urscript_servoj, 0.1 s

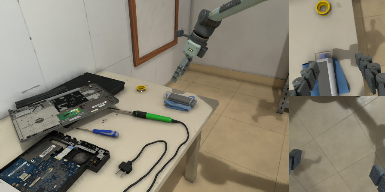R joints 99 5 -85 75 -82 98 -108, 548 90 189, 0 0 -100, 0 100 0, 116. L joints -41 121 11 74 103 -50 -127, 590 655 106, 27 32 -91, 77 -64 0, 68. Torso joints 18. Camera -154 906 465, 85 -12 -50, -17 -98 -5
servoj([1.7336, 0.0801, -1.4852, 1.3134, -1.4360, 1.7074, -1.8930]) # right
rq_move(0) # right
servoj([-0.7184, 2.1195, 0.1891, 1.2924, 1.8019, -0.8671, -2.2215]) # left
rq_move(105) # left
set_torso([0.018])

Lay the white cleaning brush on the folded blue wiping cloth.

servoj([1.7345, 0.0806, -1.4847, 1.3147, -1.4365, 1.7070, -1.8921]) # right
servoj([-0.5320, 2.1098, -0.0324, 1.5528, 1.4571, -0.7160, -1.8667]) # left
rq_move(114) # left
